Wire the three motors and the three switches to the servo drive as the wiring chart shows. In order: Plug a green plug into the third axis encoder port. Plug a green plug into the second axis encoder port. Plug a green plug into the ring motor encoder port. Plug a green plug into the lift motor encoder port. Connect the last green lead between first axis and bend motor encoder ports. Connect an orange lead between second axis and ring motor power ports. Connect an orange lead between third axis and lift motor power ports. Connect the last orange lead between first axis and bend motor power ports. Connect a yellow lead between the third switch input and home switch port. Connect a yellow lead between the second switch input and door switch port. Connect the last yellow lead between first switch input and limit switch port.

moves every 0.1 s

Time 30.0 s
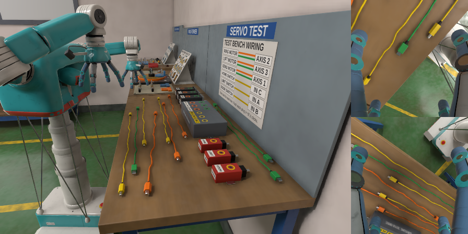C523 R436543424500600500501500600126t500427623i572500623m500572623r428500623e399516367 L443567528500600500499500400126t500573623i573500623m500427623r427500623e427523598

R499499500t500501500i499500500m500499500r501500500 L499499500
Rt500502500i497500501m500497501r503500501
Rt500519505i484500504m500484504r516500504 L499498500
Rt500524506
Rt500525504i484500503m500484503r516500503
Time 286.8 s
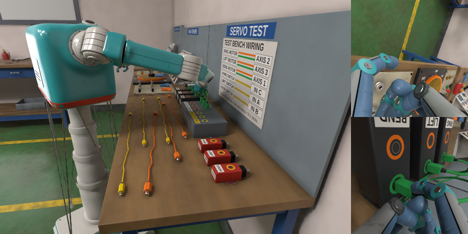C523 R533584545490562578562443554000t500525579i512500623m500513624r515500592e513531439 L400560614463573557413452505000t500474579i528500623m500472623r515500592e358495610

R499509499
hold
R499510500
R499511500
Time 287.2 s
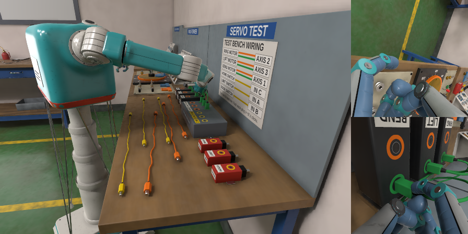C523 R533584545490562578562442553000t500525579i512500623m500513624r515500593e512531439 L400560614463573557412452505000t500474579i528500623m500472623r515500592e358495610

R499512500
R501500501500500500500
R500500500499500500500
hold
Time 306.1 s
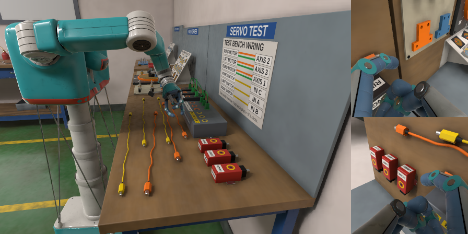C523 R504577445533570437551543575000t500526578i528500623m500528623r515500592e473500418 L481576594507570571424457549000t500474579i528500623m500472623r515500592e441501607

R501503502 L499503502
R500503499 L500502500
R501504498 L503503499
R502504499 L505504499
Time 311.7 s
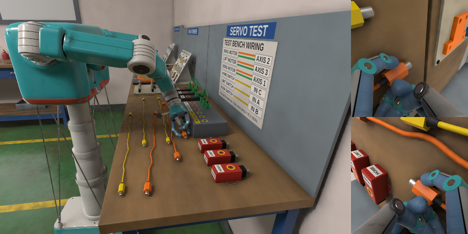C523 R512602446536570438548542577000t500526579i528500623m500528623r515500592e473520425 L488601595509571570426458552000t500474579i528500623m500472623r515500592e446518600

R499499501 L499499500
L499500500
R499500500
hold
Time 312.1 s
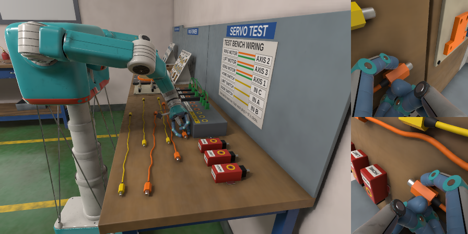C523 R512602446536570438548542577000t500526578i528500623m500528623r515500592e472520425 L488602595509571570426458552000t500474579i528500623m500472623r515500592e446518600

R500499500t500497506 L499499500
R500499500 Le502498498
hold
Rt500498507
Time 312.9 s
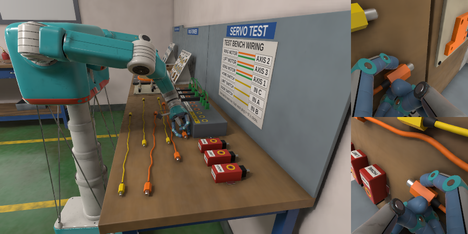C523 R512603446536570438548542577000t500526579i527500623m500528623r515500592e472521425 L488602595509571570426458552000t500474579i528500623m500472623r515500592e447518600

Ri503500502
Ri504500502 L500498501
Rt500497506i505500502 L500498501
Ri506500501 L501498501
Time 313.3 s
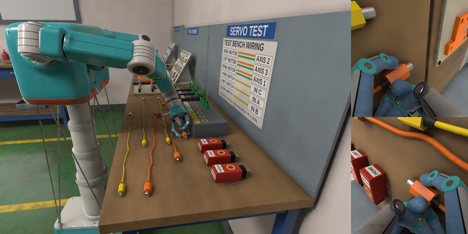C523 R512602446536570439548542577000t500526578i527500624m500528623r515500592e472521425 L488602596509571570426458552000t500474578i528500623m500472623r515500592e447517600

R499499499i507500500 L501499501
Rt500498507
Ri508500500
Li501500500
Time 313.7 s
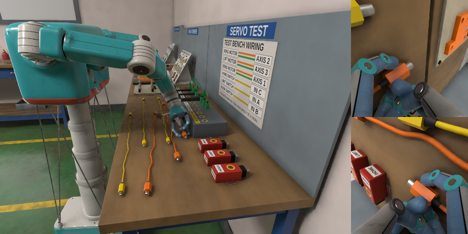C523 R512602446536570438548542577000t500526579i529500622m500528623r515500592e472521425 L489603596509571570426458552000t500474579i528500623m500472623r515500592e447518600

Li502500500
Ri506500502
Rm500497500 Li503500501
Ri494500501m500494501
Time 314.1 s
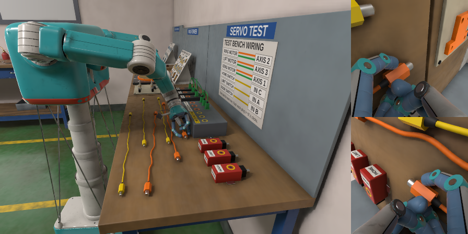C523 R512602446536570438548542577000t500526578i529500623m500527623r515500592e472520425 L489603596509571570426458552000t500474579i528500623m500472623r515500592e447518600

Rt500497506i494500501m500494501
Ri494500501m500493500
Ri494500501m500491499 Li503500502
Rt500498507i494500501m500491499
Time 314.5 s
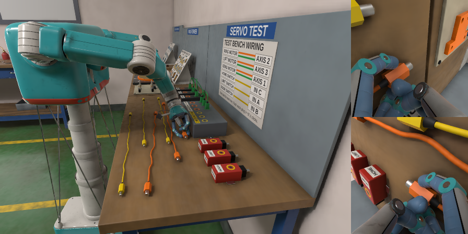C523 R512603446536570439548542577000t500525578i524500625m500520624r515500592e472521425 L489602596509571570426458552000t500474578i528500624m500472623r515500592e447518600

Ri494500501m500491499 Li504500501
Ri492500500m500490498
Ri492500499m500487495 Li504500500
Rm500486494 Li504500499
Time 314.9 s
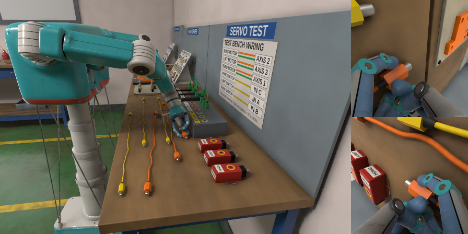C523 R512602446536570439548542577000t500526579i523500627m500518625r515500592e472521425 L489602596509571570426458552000t500474579i528500623m500472623r515500592e447518600

hold
hold
hold
Ri490500496m500491498 Li503500502
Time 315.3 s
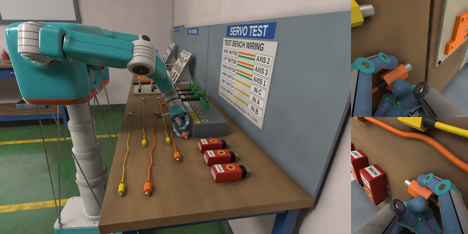C523 R512602446536570439548542577000t500526579i523500627m500517625r515500593e472521425 L489602596509571570426458552000t500474578i529500622m500472623r515500592e447518600

Ri489500498m500488496 Li501500502
Li499500502
Ri490500498m500487494 Li499500502
hold
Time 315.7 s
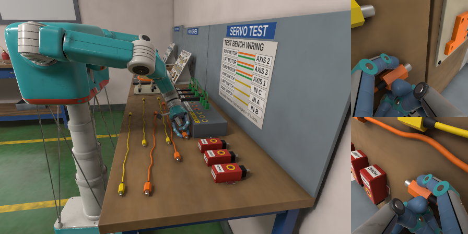C523 R512602446536570438548542577000t500526579i522500628m500518626r515500592e472521425 L489602596509571570426458552000t500474579i527500624m500472623r515500592e447518600

Rm500486494 L500499500
Li502500500
Li504500498
Li506500498
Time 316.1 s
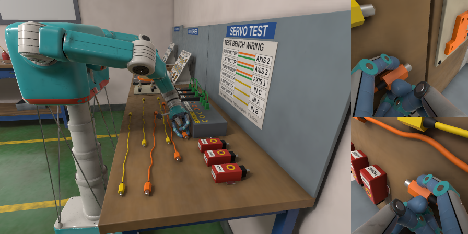C523 R512602446536570438548542577000t500526579i522500628m500518625r515500593e472521425 L489603596509571570426458552000t500474579i527500623m500472623r515500592e447518600

Li506500498
Li506500499
Li505500501
Li504500502m500508500
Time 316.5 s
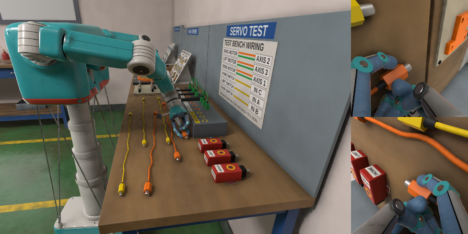C523 R512602446536570438548542577000t500526579i522500628m500518625r515500593e472521425 L489603596509571570426458552000t500474578i530500621m500472623r515500592e447518600

Li494500501m500506501
Li494500502m500507501
Li494500501m500508499
Li494500501m500508499
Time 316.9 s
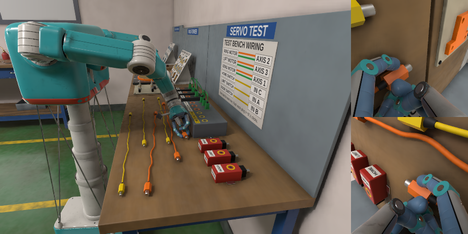C523 R512602446536570438548542577000t500526579i522500628m500518625r515500592e472521425 L489603596509571570426458552000t500474579i525500623m500480624r515500592e447518600

Li494500501m500509498
Li494500501m500510498
Li494500501m500511497
Li493500500m500512495
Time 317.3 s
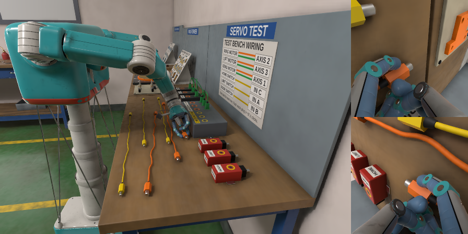C523 R512602446536570439548542577000t500526579i522500628m500518625r515500593e472521425 L489602596509571570426458552000t500474579i525500626m500484625r515500593e447518600

Li492500499m500512494
hold
hold
R500498500e500497502 L499499501
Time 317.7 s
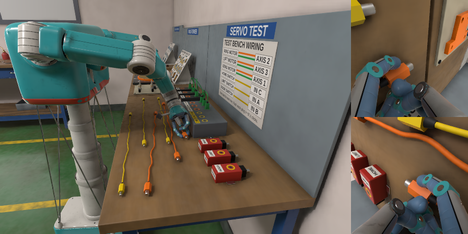C523 R512602446536570439548542577000t500526579i522500628m500518625r515500592e472521425 L489602595509571570426458552000t500474579i525500627m500485623r515500593e447518600

L499498501
R499497500
R499497500 L499497501
hold
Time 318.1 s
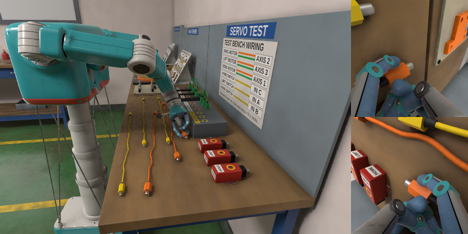C523 R512602446536570439548542577000t500526579i523500628m500517625r515500593e472520426 L489602596509571570426458552000t500474579i526500627m500487623r515500592e447517600

R500497499
L499498500
hold
R499498500
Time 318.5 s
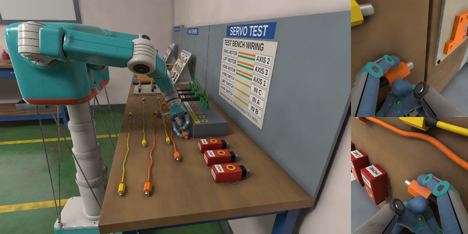C523 R512602446536570439548542577000t500526579i523500628m500517625r515500593e473519426 L489602596509571570426458552000t500474579i526500628m500487622r515500593e447517600

hold
L499498501m500497501
Lm500495502
Lm500494502
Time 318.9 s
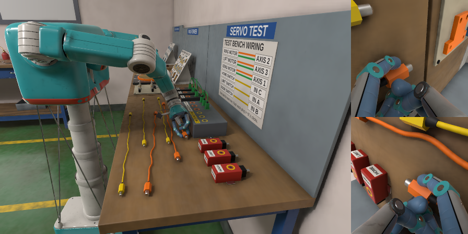C523 R512602446536570439548542577000t500526579i523500628m500517625r515500592e473519426 L489602596509571570426458552000t500474579i524500627m500481624r515500592e447517600

Li492500498
Lm500504498
Li494500499m500511496
hold
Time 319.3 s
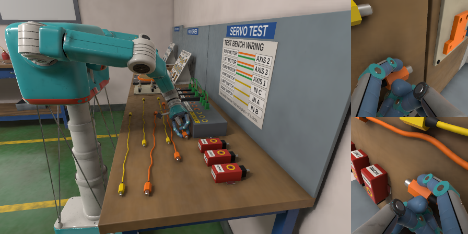C523 R512602446536570439548542577000t500526579i523500628m500517625r515500593e473519426 L489602596509571570426458552000t500474578i521500627m500481624r515500592e447517600

Li489500497m500507500
Li486500495m500510498
Lm500511497
Li489500496m500514495
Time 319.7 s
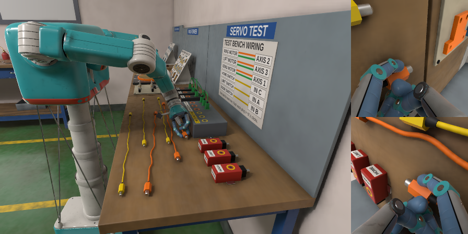C523 R512602446536570439548542577000t500526579i523500628m500517625r515500592e473519426 L489602596509571570426458552000t500474579i519500626m500480626r515500592e447517600

Li490500496m500514494
Lm500514494
hold
hold
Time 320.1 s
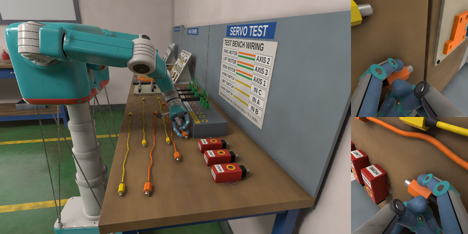C523 R512602446536570439548542577000t500526579i523500628m500517625r514500593e473519426 L489602596509571570426458552000t500474579i520500627m500481626r515500592e447517600

hold
hold
hold
hold
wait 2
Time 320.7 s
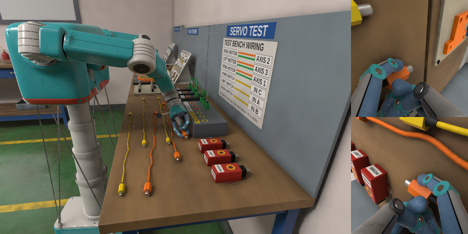C523 R512602446536570439548542577000t500526579i523500628m500517625r515500592e473519426 L489602596509571570426458552000t500474579i520500627m500481626r515500593e447517600

hold
hold
hold
hold
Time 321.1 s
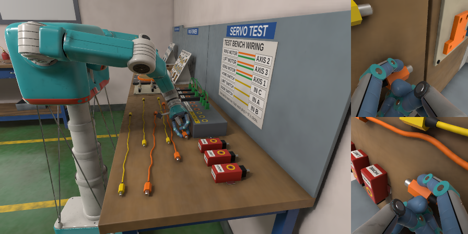C523 R512602446536570439548542577000t500526579i523500628m500517625r514500593e473519426 L489602596509571570426458552000t500474579i520500627m500481626r515500592e447517600

hold
hold
hold
hold
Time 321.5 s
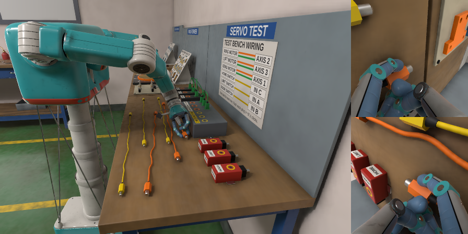C523 R512602446536570439548542577000t500526579i523500628m500517625r515500593e473519426 L489602596509571570426458552000t500474579i520500627m500481626r515500593e447517600

hold
hold
hold
hold
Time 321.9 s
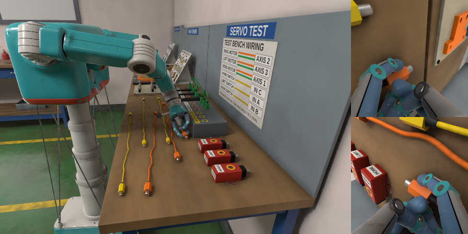C523 R512602446536570439548542577000t500526579i523500628m500517625r515500592e473519426 L489602596509571570426458552000t500474579i520500627m500481626r515500592e447517600

hold
hold
hold
hold
